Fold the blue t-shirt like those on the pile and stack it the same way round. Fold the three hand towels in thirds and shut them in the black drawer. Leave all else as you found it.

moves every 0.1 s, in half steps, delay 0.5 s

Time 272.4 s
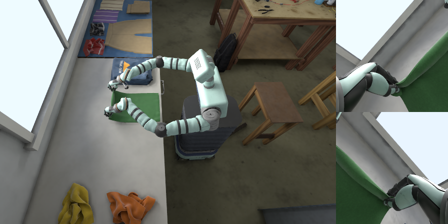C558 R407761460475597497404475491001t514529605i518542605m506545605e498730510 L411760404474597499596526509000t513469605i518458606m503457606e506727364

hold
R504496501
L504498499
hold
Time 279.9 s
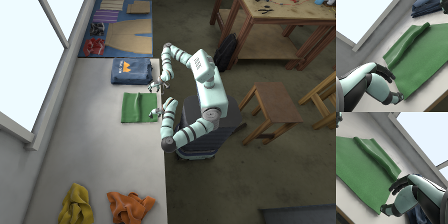C558 R489768468497600500400497491036t513515605i518564605m503564605e515726545 L494768409497600500600503509036t513485604i518436605m504436605e517720337

R506524517498508502500t500505499i500497500m500498500e573700442 L510520501t499506502i500496501m500500501
R504526515t500497500i500501500m501500500e558610462 L506520501
R506522503e533548483 L504520501
R504516499m500501500e517520496 L504518501t500503500
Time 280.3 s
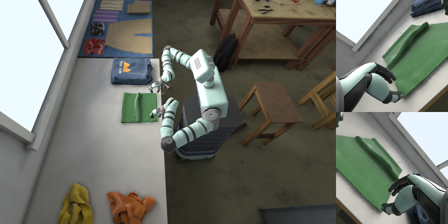C558 R491770467497600500401497490029t513518605i518561605m503560605e516731544 L496769409496600500600504509026t513479604i518442605m504439605e517720337

R502508498
hold
hold
hold
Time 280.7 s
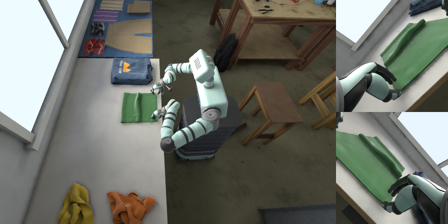C558 R493775468496600499400496491023t513523604i518558605m503559605e527770534 L497774410496600500600504509024t513478605i518442605m504441605e516724338

L502498500
R502498498 L502500500
R502500498 L502502500
R502502500 L502504498
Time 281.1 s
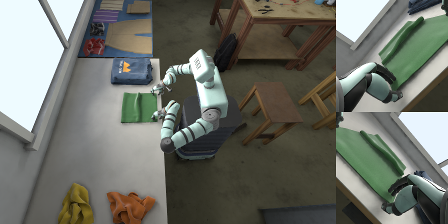C558 R493778468495600499400495491028t513520604i518560605m503560605e529772534 L498776410496600500600504509028t513481605i518441606m504440606e516726338

R502502500 L502504498
R502502498 L502502500
R502502498 L502502500
R502504500 L502502500
L502502500
Ri500500501 L502504500
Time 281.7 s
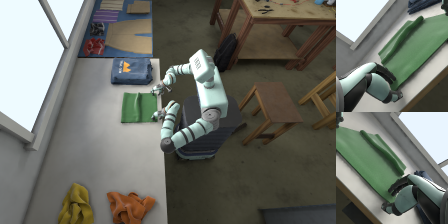C558 R493778468495600500401495491028t513520604i518560605m503560605e530773534 L498778410496600500600504509028t513481605i518441606m504440606e516727338

Rt500499501i500499501m500499501
hold
hold
Rt500498500
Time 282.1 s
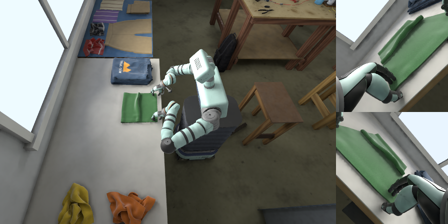C558 R493779468495600499401495491027t513520604i518560605m503560605e531774534 L498778410495600500600505509028t513481605i518441606m504440605e516727338

Lm500501500
Rt500504500i500495500m500496500 Lt500496500i500504500m500504500
R502502500t500505500i500494500m500495500 L502502500t500495500i500505500m500505500
Ri500493500m500495500 Lt500495500i500506500m500505500
R504500499t500505500i500493499m500495500 L502500500t500495500i500506500m500505500
R504500499t500504500i500492499m500495500 Lt500496500i500506500m500505500
Rt500505500i500493499m500495500 Lt500496500i500507500m500505500
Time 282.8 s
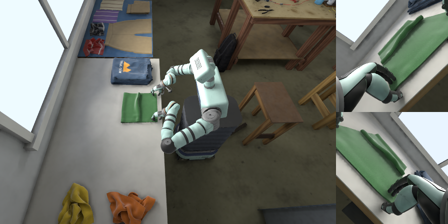C558 R493779468494600499401494491027t513519605i518559606m503559605e531774534 L498778410495600500600505509028t513481605i518441605m504440605e516728338

Rt500505500i500494500m500495500 Lt500495500i500507500m500505500
Rt499506500i500494500m500495500 Lt500495500i500507499m500505500
Rt499507499i500493499m500494499 Lt500495500i500508499m500505500
Rt499503499i500495499m500494499 Lt500493500m500506500
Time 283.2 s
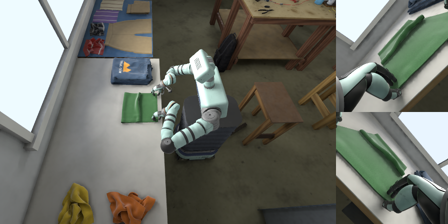C558 R493779468494600499401494491015t513525605i518552606m503553605e530773533 L497778410495600500600505509016t513475605i518446606m504446605e516727338

Ri499497499m500494500 Lt500492499i500503499m500506500
R502500500t499504499i499496499m500498500 Lt500496498m500507499
Rt501518494i499487495m501495497 Lt500495499i499503499m500504499
Rt503530487i498479490m501491494 Lt501479493i498514495m500506496
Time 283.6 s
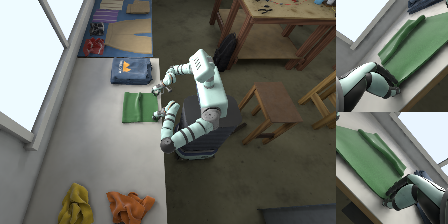C558 R493779468494600499401494491009t513527606i518549607m503549606e530773533 L497778410495600500600505509008t513472605i518452606m504451606e516727338

Rt504536480i497473486m501488493 Lt503466485i498522490m501510494
L502500498t505460477i498527485m501512492
Lt505470481i498522487m501508495
Li498520488
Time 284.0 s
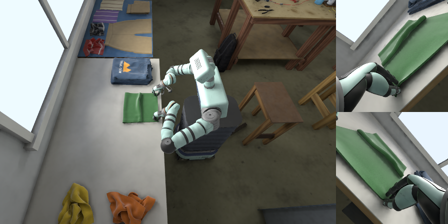C558 R493779468495600499401495491004t514529605i518547606m503546606e530773533 L497778410495600500600505509005t513472606i518453606m503455607e516727338

hold
Rt506532481 Lt506477485i498517490
hold
Rm499489494
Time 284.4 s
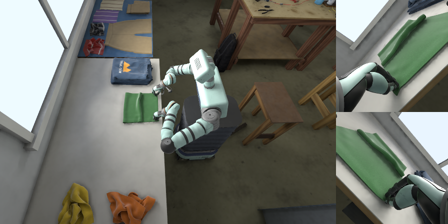C558 R493779468495600499401495491000t511534604i519544606m505544604e530773533 L497778410495600500600505509000t511458602i518462604m503460603e516727338

R502498500 L502496500
R498486500 L500482502
R494472501e471464508 L496468501498500502500
R490462501e461444515 L492462501
R488460498500500498500e462444509 L488458500
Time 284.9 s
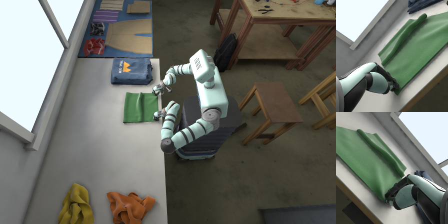C558 R493779468495600499401495491000t511534604i518543606m505545604e530773533 L498778410496600500600504509000t511454600i517464603m502460603e516727338

R484460496501500496500e465444505 L486458500500500498500
R478460497501500496500e467442505 L482460497501500496500
R474462496501500496500 L478464497501500496500
R473464494501500496500 L474466496501500496500
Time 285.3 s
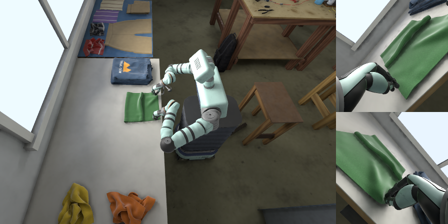C558 R492774468495600500400495491000t511534603i518542605m505545604e524766535 L496773410495600499600505509000t511454600i517464603m502460603e516723338

R472468496501500496500 L474470496501500496500
R478474497499500496500 L478474497501500496500
R490484499 L488484498
R498492500 L498494500
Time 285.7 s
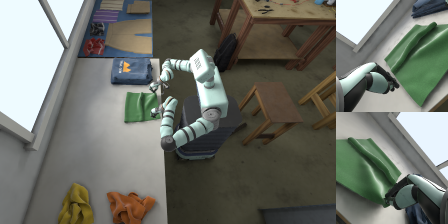C558 R488767467497600500400498492000t510534603i518542605m505545604e519756537 L493765409497600499600503509000t511453600i517464603m502460603e516718338

hold
hold
hold
L511504510500496502500t506480487i498515491m502507496
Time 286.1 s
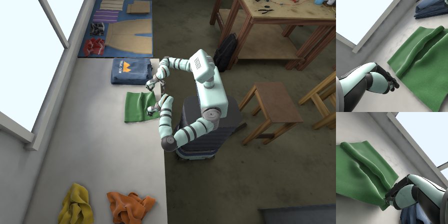C558 R482761467501600500400501492000t510534603i518542605m505545604e514749535 L487760409500600500600500509000t511453600i517464603m502460603e517715337

L519508521500492502500t504493495i499505497m502500499
L522512526500490502500t502516503i501483503m501487502
L524518528500490502500t503527505i501472503m500481502
L522522526502490502500t503528506i501476503m501480502
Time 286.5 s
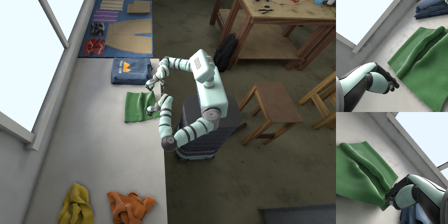C558 R482761467501600500400501492000t510534603i518542605m505545604e514749535 L487760409500600500600500509000t511453600i517464603m502460603e517715337

L519524521502488502500t502531507m501484502
L516526515499488504500i500490500m501492500
L514528512499488504500
L511528510i500497500
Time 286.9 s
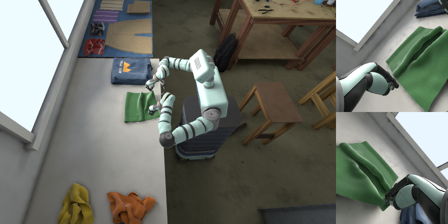C558 R482761467501600500400501492000t511534603i518542605m505545604e514749535 L491763413499600499599501515000t511454598i517463601m502455603e514714341

L507528507500498500500
L505528505
L504526501
L504514501
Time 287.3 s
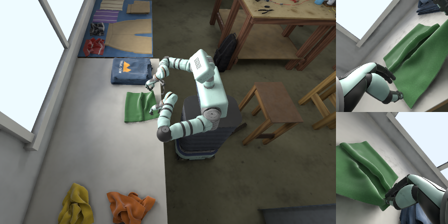C558 R482761467501600500400501492000t511534603i518542605m505545604e514749535 L494769417496600499597504523034t513484605i518437605m503436605e511714350

hold
hold
hold
L502500498
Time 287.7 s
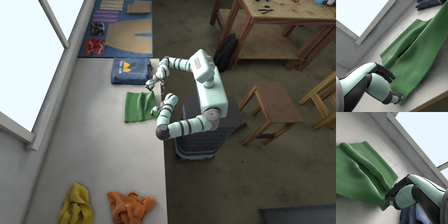C558 R482761467501600500400501492000t511534603i518542605m505545604e514749535 L495776419496600499597504525037t513485605i518436605m503435605e509717353

L502502498
L502502498
L502504500t500501499
hold
L502502498
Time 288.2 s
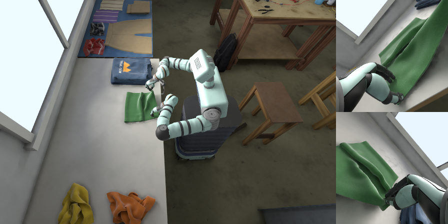C558 R482761467501600500400501492000t511534603i518542605m505545604e514749535 L495777419496600500597504525037t513485605i518436605m503435605e509719354

hold
L502502498
Lt500501501
hold
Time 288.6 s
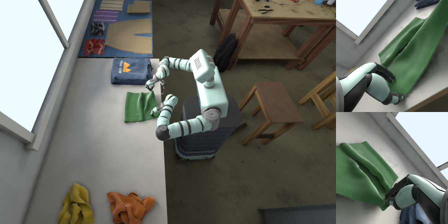C558 R482761467501600500400501492000t511534603i518542605m505545604e514749535 L495778419496600500597504525037t512485604i518436605m503435605e509719354

hold
Lt500496500i500505500m500505500
hold
Lt500495500i500505500m500505500
Li500505500m500505500
Lt500496500i500505500m500505500
Lt500496500i500505500m500505500
L502500498t500495500i500505500m500505500
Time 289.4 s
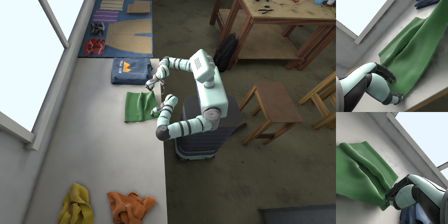C558 R482761467501600500400501492000t511534603i518542605m505545604e514749535 L495778419496600500597504525033t513485604i518439605m503439605e509720353

Li500505500m500505500
L502502500t500495500i500506500m500505500
Lt500495500i500506500m500505500
L502502498t501495500i500506500m500505500
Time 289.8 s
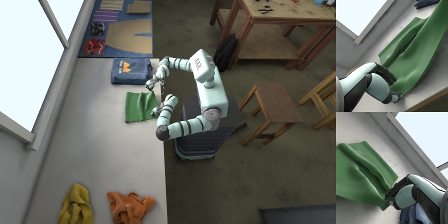C558 R482761467501600500400501492000t511534603i518542605m505545604e514749535 L495778419496600500597504525026t512482604i518444605m503444605e509720353

Lt501494500i500506500m500505500
Lt501494500i500507499m500505500
Lt500494500i500507498m500505500
Lt500493499i500506498m500506499
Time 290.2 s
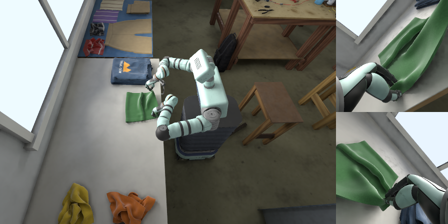C558 R482761467501600500400501492000t511534603i518542605m505545604e514749535 L495778419496600500597504525016t512478605i518450606m503449605e509719354

L502502498t500498499m500507499
Lt501490497m500503498
Lt502476491i498513494m501507495
Lt504464483i497520489m501510493
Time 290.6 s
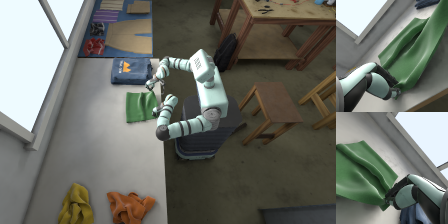C558 R482761467501600500400501492000t511534603i518542605m505545604e514749535 L495778419496600500597504525006t512474605i518457606m503455606e509719354

Lt505462480i497523487m501512493
hold
hold
Lm500513493
hold
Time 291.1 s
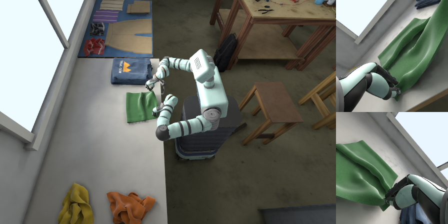C558 R482761467501600500400501492000t511534603i518542605m505545604e514749535 L495778419496600500597504525002t513472605i518458605m504457605e509719353

Lt505463480
Li497524486
L502498498m502512493
L501490496t505463479
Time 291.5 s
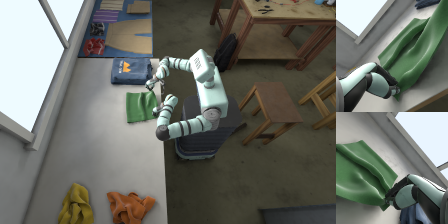C558 R482761467501600500400501492000t511534603i518542605m505545604e514749535 L495778419496600500597504525000t513471605i518458605m504457605e509719353

L501480492
L500468488500498498500
L498460486
L494458483500504498500
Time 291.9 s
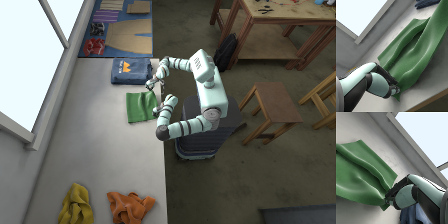C558 R482761467501600500400501492000t511534603i518542605m505545604e514749535 L495778419496600500597504525000t513470605i518458605m502459605e509719353

L489458480500510498500
L485462480500512498500
L481466481501512496500
L478468483501512496500
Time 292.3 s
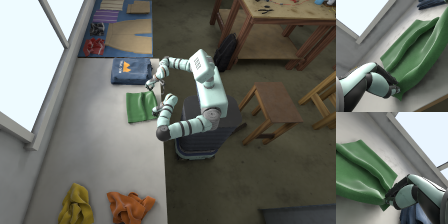C558 R482761467501600500400501492000t511534603i518542605m505545604e514749535 L494773417497600500597503526000t513470605i518458605m504459605e510716352

L480470483500510498500
L488480488500508500500
R502498500502500500500 L497490495500504500500
R502498500 L500496498
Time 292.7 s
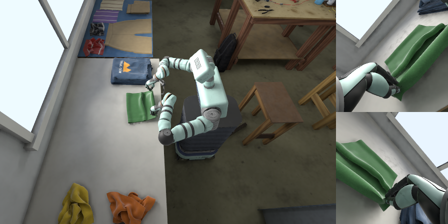C558 R482761467501600500400501492000t511534603i518542605m505545604e514749535 L491765413499600500598501519000t513470605i518458605m504459605e513712345

hold
hold
R492486499500500498500 L490488497500500498500
R481476495499500494500 L476480496501502494500
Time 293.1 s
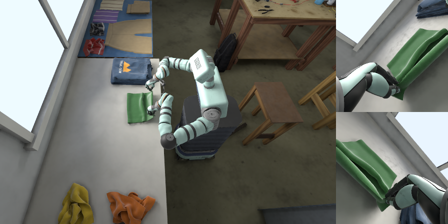C558 R482761467501600500400501492000t511534603i518542605m505545604e514749535 L488760410501600501599499512000t513470605i518458605m504459605e516712339

R473474494499500492500 L468478495501502492500e500510498
R470476496501498492500 L466480495501502492500
R468478497501498492500 L466484495501504492500
R466484497501500492500 L464488495501504492500
R464492495501500490500e486506472 L460494494501502490500
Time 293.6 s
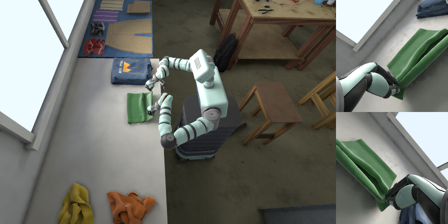C558 R481760467501600501400501492000t511534603i518542605m505545604e513748535 L486759410501600501599498512000t513470605i518458605m504459605e517712338

R464498495500500488500e486512470 L460498494502502488500
R460506496500500488500e489514468 L458506494500500486500
R458512496502500488500e489514466 L458512494500500486500
R456516498502500486500e487512462 L460514496502500486500
